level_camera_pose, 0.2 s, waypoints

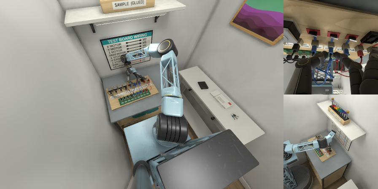R -78 829 678, 31 78 -54, 87 0 49, 15, tips 0 -20 176, 30 120 161, 0 18 178, -30 123 158. Base. Camera 899, 0 84 54, 100 0 0
R481707419531578446587500549015t500500500i500500500m500500500r500500500 B500500500

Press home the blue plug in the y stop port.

R480706420530579446587500549019t500499501i500504496m500502500r500502498
